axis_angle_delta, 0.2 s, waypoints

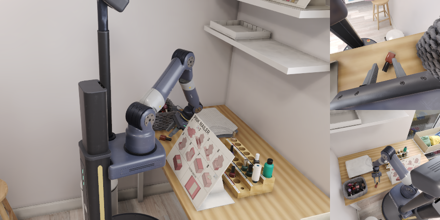R 341 219 64, -58 24 -78, 17 97 17, 42. Base. Camera -482 -1271 1034, 42 80 -44, 89 -45 4

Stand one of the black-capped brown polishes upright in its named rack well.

position: 0.3 -0.2 -0.1; rotation: 0.05 0.56 -0.83 9.0; gripper: 3.8
base: 0.0 0.0 0.0
